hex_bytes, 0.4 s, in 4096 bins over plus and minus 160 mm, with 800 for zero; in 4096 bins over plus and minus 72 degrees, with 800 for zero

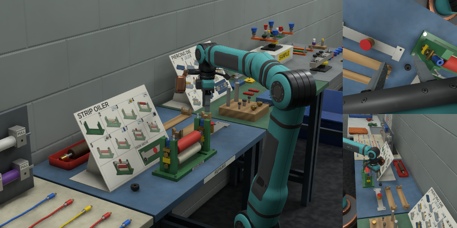R 147 735 2135, 0 100 0, 9 0 -100, 56. Base. Camera 1724, 0 34 94, 100 0 0

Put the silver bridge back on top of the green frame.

91D5539F47F580A5337CD800800800
